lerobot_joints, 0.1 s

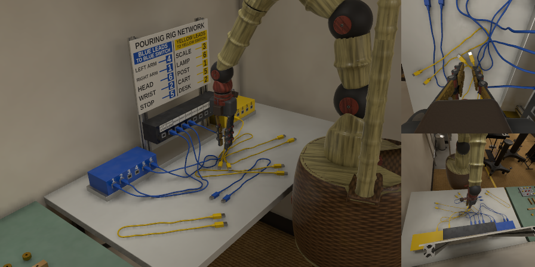R joints 14 10 37 102 0 30 -97, 501 -115 110, 0 0 -100, 99 -13 0, 21. Torso joints 252. Base. Camera -66 1212 864, 40 -80 -44, -90 -42 -6
{"j1.pos": 13.9, "j2.pos": 10.5, "j3.pos": 36.8, "j4.pos": 102.0, "j5.pos": 0.2, "j6.pos": 30.4, "j7.pos": -96.8, "grip.pos": 16, "t1.pos": 252.0, "forward.pos": 0.0, "left.pos": 0.0, "turn_left.pos": 0.0}

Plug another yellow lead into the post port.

{"j1.pos": 14.0, "j2.pos": 11.5, "j3.pos": 38.3, "j4.pos": 102.3, "j5.pos": 0.1, "j6.pos": 27.7, "j7.pos": -110.4, "grip.pos": 16, "t1.pos": 252.0, "forward.pos": 0.1, "left.pos": -0.1, "turn_left.pos": 0.0}
